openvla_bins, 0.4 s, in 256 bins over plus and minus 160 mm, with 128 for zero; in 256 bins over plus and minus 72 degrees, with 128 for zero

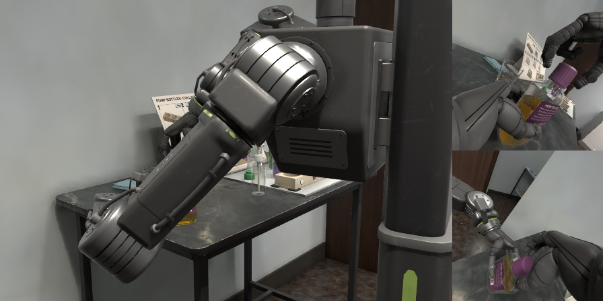R -108 23 1089, 2 98 19, -97 -2 23, 46, tips 13 10 104, 20 68 106, 6 68 105, -8 34 55, -18 33 50. L -109 115 1106, 90 14 41, 38 22 -90, 38, tips 11 -13 105, 18 -64 105, 3 -63 106, -10 -62 102, -23 -59 92. Base. Camera 397, -1 -98 -20

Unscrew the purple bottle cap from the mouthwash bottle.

127 128 128 129 206 143 145 128 128 128 128 128 128 128 128 128 128 128 128 128 128 128 128 128 128 128 128 128 72 127 132 132 128 126 129 128 127 128 128 128 128 128 129 128 128 128 128
